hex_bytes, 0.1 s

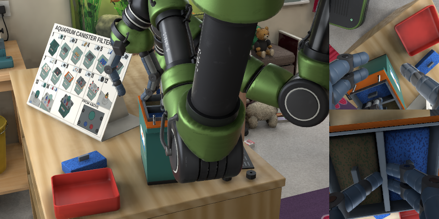R -1 485 1135, 1 100 -6, 15 -6 -99, 2, tips 0 -10 144, 12 9 146, -12 9 146. L -70 377 957, 0 100 0, -93 0 36, 40, tips 0 30 146, 12 -28 146, -12 -28 147. Base. Camera 672, -1 40 92, 100 2 0

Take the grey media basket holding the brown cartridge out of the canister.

800800800800800800FFF800800800800800800800800800800800800800800800AD4800800800800800800800800800800800800
